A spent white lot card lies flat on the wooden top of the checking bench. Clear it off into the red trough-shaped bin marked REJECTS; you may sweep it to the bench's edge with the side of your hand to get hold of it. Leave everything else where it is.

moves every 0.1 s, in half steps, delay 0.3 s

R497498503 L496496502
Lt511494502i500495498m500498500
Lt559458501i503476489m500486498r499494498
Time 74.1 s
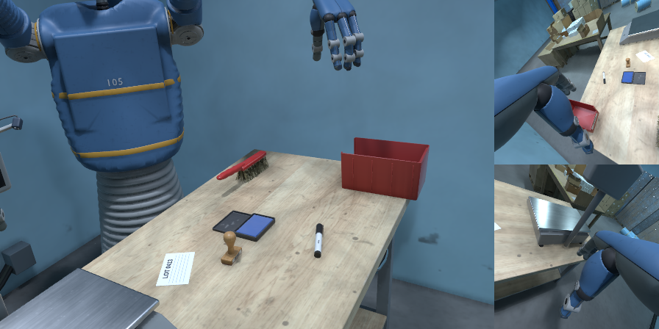C523 R344619447497600500525500403154t526483696i537667699m507668700r478668694e315467545 L558557581503600500477501597154t526517696i537333699m507332700r478331694e462447599

Lt592411479i506455473m500464493r498481493
Lt581372447i509447461m501446481r494454477
Lt517364426i507464470m501443468r494454474
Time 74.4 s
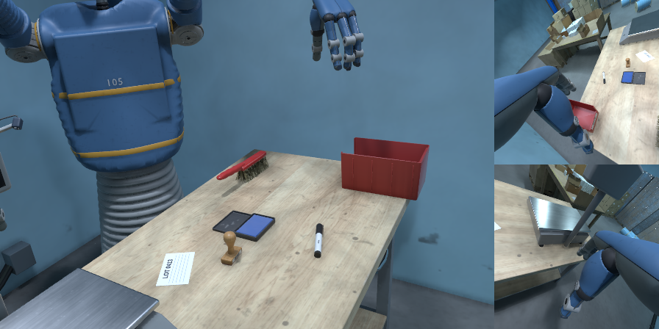C523 R344619448497600500525501403154t526483696i537667699m507668700r478668694e315467545 L558557581503600500477501597154t529516697i537332698m507332700r478331694e462447599

Lt472402442m501469479r494463473
Li501491491m500484485r497481482
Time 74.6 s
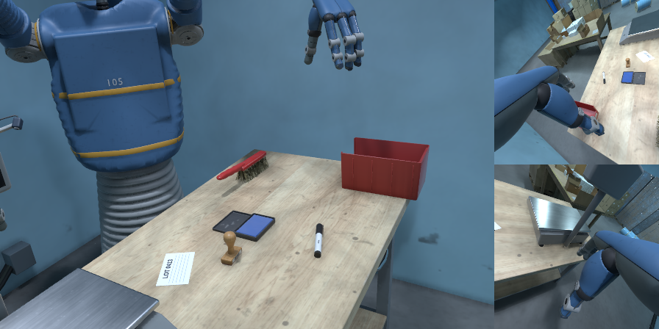C523 R344619448497600500525501403154t526483696i537667699m507668700r478668694e315467545 L558557581503600500477501597139t586478697i540311689m507315698r477324691e462447599

Lt482486493i501493492m500492491
Lt492496499
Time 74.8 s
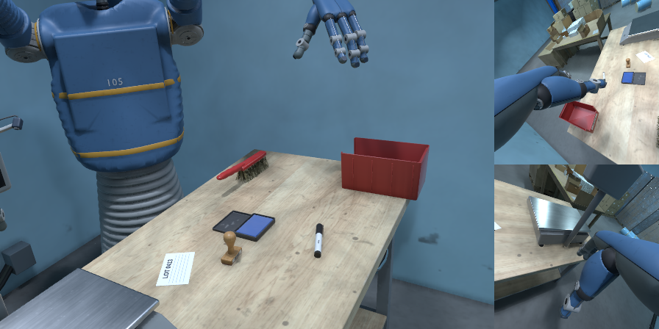C523 R344619448497600500525501403154t526483696i537667699m507668700r478668694e315467545 L558557581503600500477501597098t630409663i544287672m507284687r474297679e462447599

L484504494t499499499i500499498m500496496
L465518480497500500500t498499500i500500499
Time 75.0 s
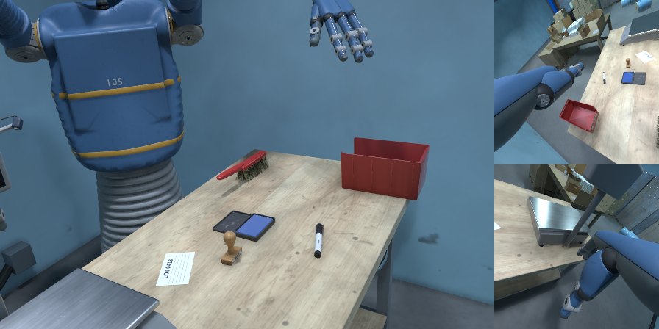C523 R344619448497600500525501403154t526483696i537667699m507668700r478668694e315467545 L558557581503600500477501597042t600339621i546279664m508262670r470273660e462447599

L436538460t499499500i501493492
L416554445494502500500t498499499
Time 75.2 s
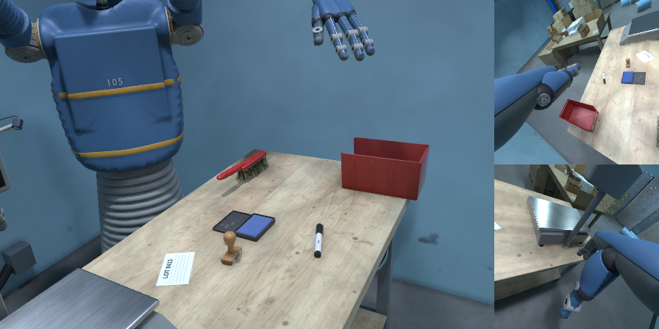C523 R344619448497600500525501403154t526483696i537667699m507668700r478668694e315467545 L558557581503600500477501597044t595337620i546277662m508258664r470270656e462447599

L401562434494502500500t501500499i501492490
L395562429494504500500t500500499i500499498
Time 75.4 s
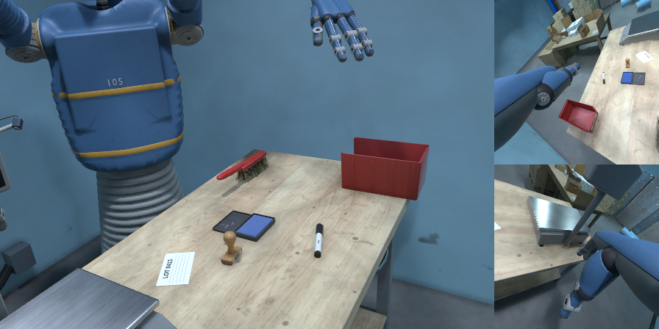C523 R344619448497600500525501403154t526483696i537667699m507668700r478668694e315467545 L556558580503600499477501597042t594336619i546280665m508255662r470269656e461447598

L396562430494502500500i500500499
L396560430493504502500t499499500i500500499
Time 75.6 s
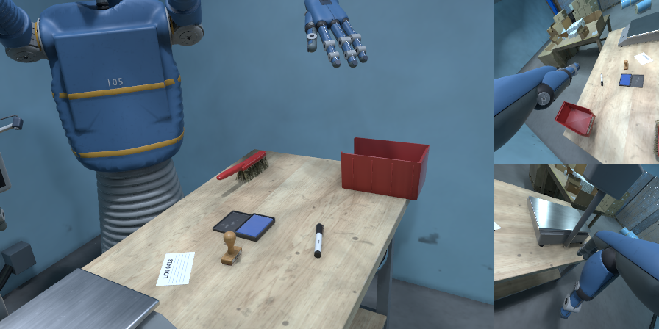C523 R344619448496600500525501403154t526483696i537667699m507668700r478668694e315468545 L550562575503600498477502597045t593335619i547274659m508255662r470269656e456448596

L398562435493502502500i501494492e445520478
L396564433493502502500e466492505
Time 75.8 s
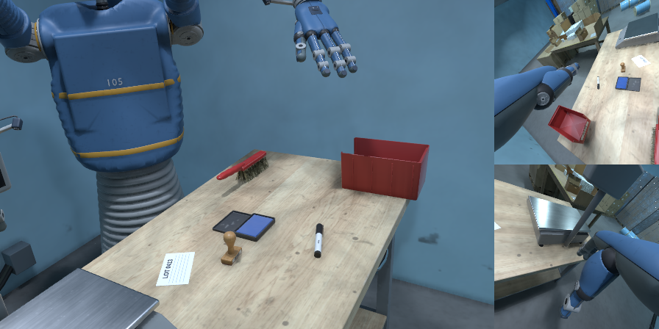C523 R344619447497600500525501403154t526483696i537667699m507668700r478668694e315468545 L542568569503600496477504597044t593335619i546275660m508255662r470269656e450450593

L396566433493502502500e491470529
L396566430490504502500e515460540
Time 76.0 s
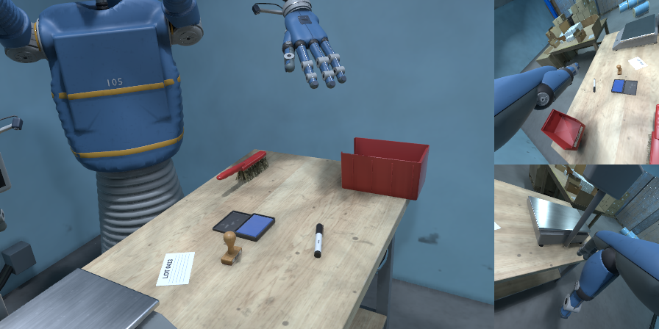C523 R344619447497600500525501403154t526483696i537667699m507668700r478668694e315467545 L533574563503600495477505597043t593335618i546278663m508255662r470269656e443452590

L396564430490504502500e531466538
L396562430490504502500e528484519
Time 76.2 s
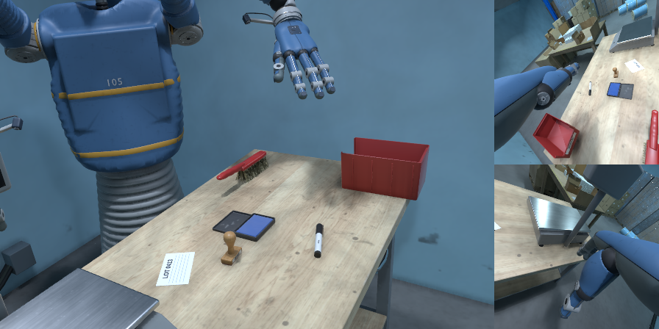C523 R344619447497600500525501403154t526483696i537667699m507668700r478668694e315467545 L525580557503600494478507597043t593335619i546276661m508255662r470269656e439452590

L396560428490504502500e520498502
L397558426490504502500e515512486
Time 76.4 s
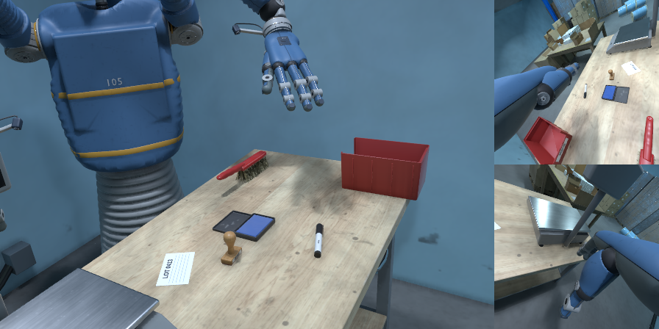C523 R344619447497600500525501403154t526483696i537667699m507668700r478668694e315467545 L518584552502600493478508597044t593335619i547276660m508255662r470269656e438448594

L397558423490502502500e511524475
R499496502 L399556425490502502500e509530468
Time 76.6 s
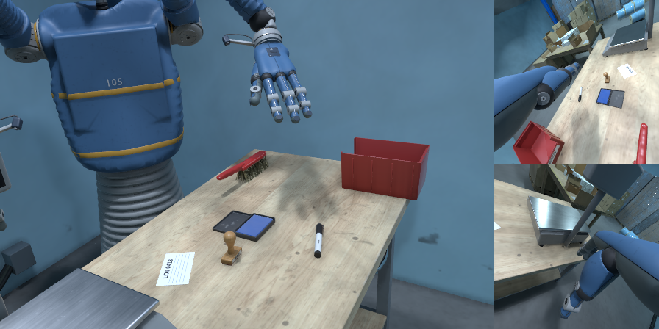C523 R344619448497600500525501403154t526483696i537667699m507668700r478668694e315467545 L507592544502600490479510597044t593335619i547276660m508255662r470269656e440446596

L399558427490504502500e507538461
L399560427489504501500e503546454
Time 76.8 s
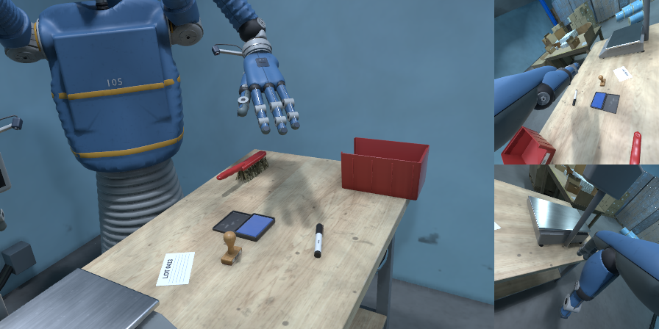C523 R344619448497600500525501403154t526483696i537667699m507668700r478668694e315467545 L501596539502599489479511597044t593335619i547276660m508255662r470269656e440446596

L397562429490504502500e502554452
L397564429490502502500e504558450
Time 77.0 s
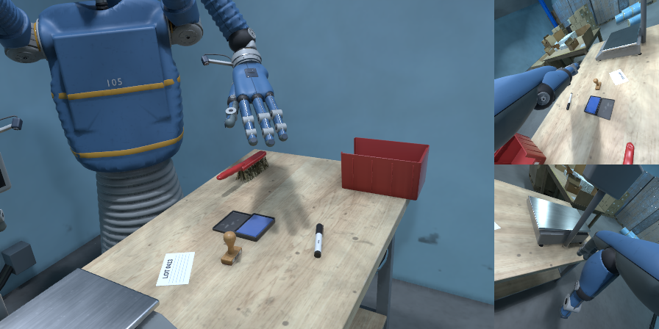C523 R344619447497600500525501403154t526483696i537667699m507668700r478668694e315467545 L490603531501599487479513597044t593335619i547276660m508255662r470269656e440448594

L399564430490504502500e515558452
L402564430490504502500e515562449
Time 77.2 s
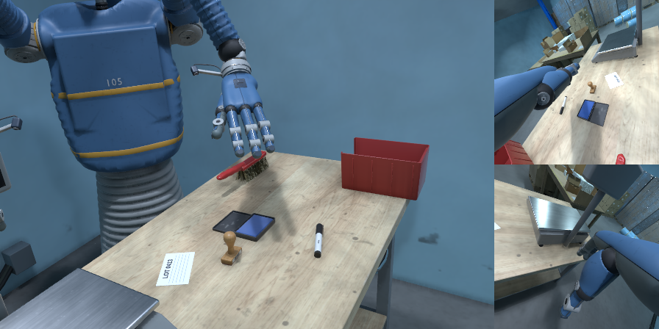C523 R344619447497600500525501403154t526483696i537667699m507668700r478668694e315467545 L482608525501599485480515597044t593335619i547276660m508255662r470269656e439451591

L402564430490504502500e521568449
L399566430490502502500e519574448
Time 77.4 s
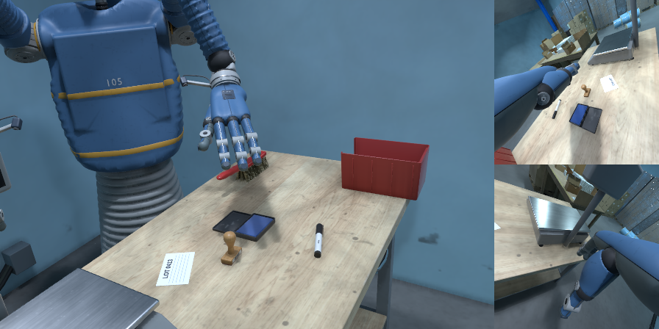C523 R344619447497600500525500403154t526483696i537667699m507668700r478668694e315467545 L473614518501599483480517597044t593335619i547276660m508255662r470269656e438455588

L402572433489502504500e523584446
L408582438489502504500e522596442
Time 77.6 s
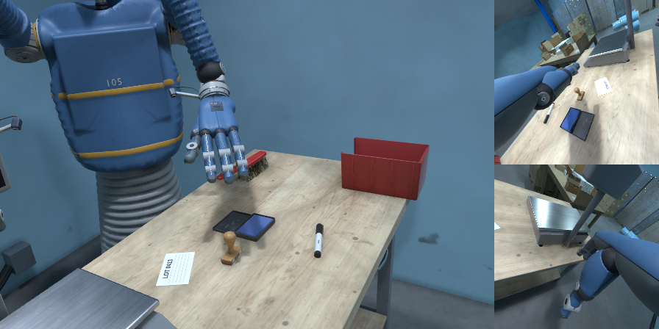C523 R344619447497600500525500403154t526483696i537667699m507668700r478668694e315467546 L464620512501598481481518596044t593335619i547276660m508255662r470269656e438459584

L421594444490502502500e533612438
L434606451490502502500e524626436
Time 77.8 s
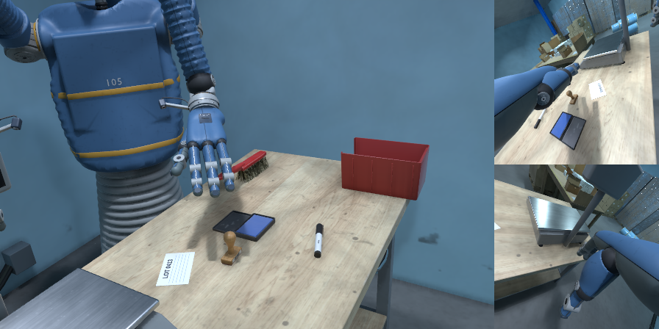C523 R344619447497600500525500403154t526483696i537667699m507668700r478668694e315467546 L456626506500598480481520596044t593335619i547276660m508255662r470269656e438464580

L448616457490502502500e519638439
L456622462490502502500e530648444
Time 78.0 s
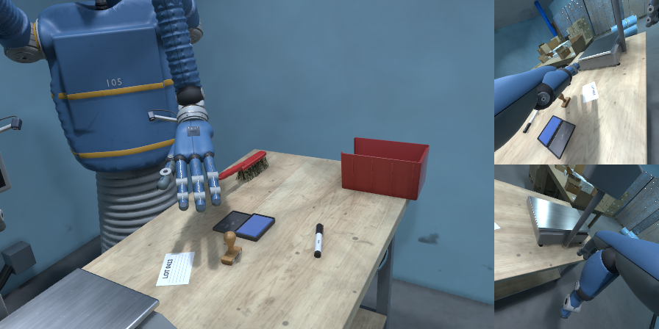C523 R344619447497600500525500403154t526483696i537667699m507668700r478668694e315467546 L447633500500598478481522596044t593335619i547276660m508255662r470269656e439471576

L461614469490502502500e531640455
L470594476
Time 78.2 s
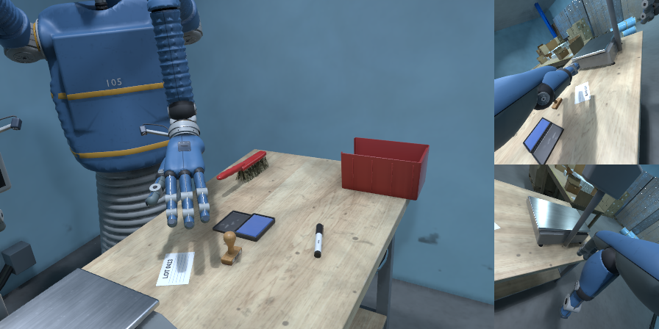C523 R344619447497600500525500403154t526483696i537667699m507668700r478668694e315467546 L441642496499597477482523596044t593335619i547276660m508255662r470269656e440479571

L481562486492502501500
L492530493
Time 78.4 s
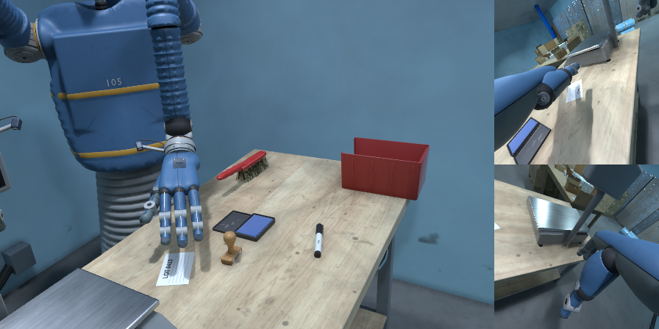C523 R344619447497600499525500403154t526483696i537667699m507668700r478668694e315467546 L437653492499597475482524595044t593335619i547276660m508255662r470269656e441490567

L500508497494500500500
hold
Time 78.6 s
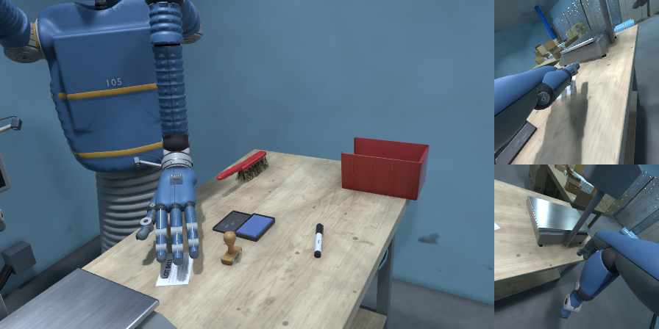C523 R344619447497600499525500403154t526483696i537667699m507668700r478668694e315467546 L433662490498597474483525595044t593335619i547276660m508255662r470269656e443501564

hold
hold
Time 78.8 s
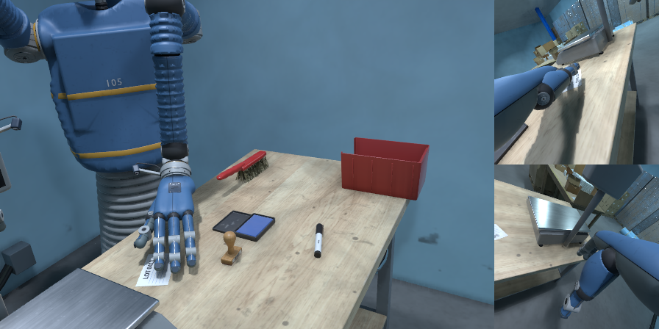C523 R344619447497600500525500403154t526483696i537667699m507668700r478668694e315467546 L432666489498596472483527595044t593335619i547276660m508255662r470269656e442505563

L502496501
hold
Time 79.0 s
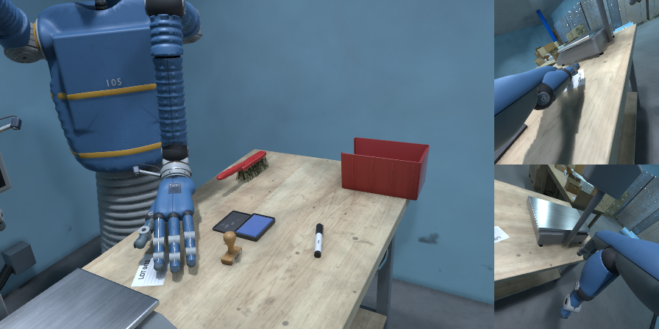C523 R344619447497600500525501403154t526483696i537667699m507668700r478668694e315467546 L432666488498596471483528594044t593335619i547276660m508255662r470269656e443506562

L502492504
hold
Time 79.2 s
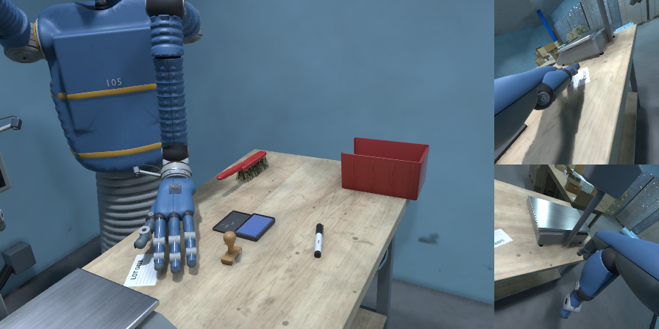C523 R344619447497600500525501403154t526483696i537667699m507668700r478668694e315467546 L432666488498596471483528594044t593335619i547276660m508255662r470269656e443506562

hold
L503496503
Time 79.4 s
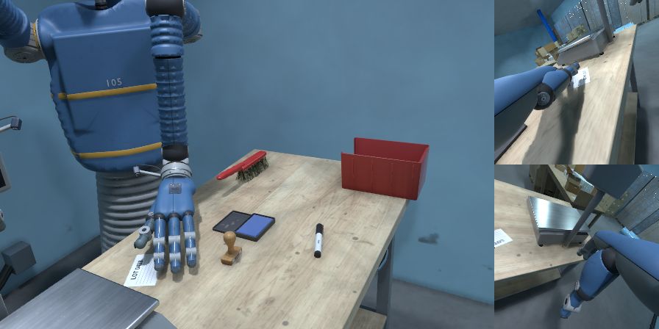C523 R344619447497600500525501403154t526483696i537667699m507668700r478668694e315467546 L432666488498596471483528594044t593335619i547276660m508255662r470269656e443506562

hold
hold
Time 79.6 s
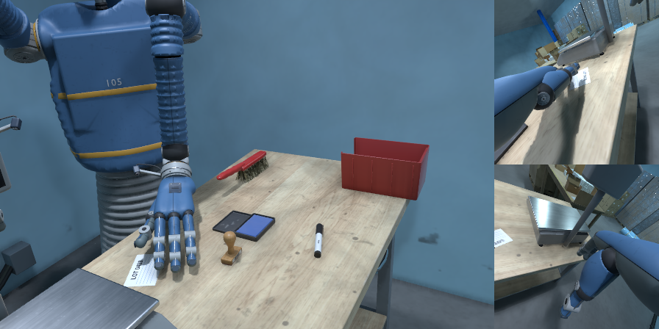C523 R344619447497600500525501403154t526483696i537667699m507668700r478668694e315467546 L432666488498596471483528594044t593335619i547276660m508255662r470269656e443506562

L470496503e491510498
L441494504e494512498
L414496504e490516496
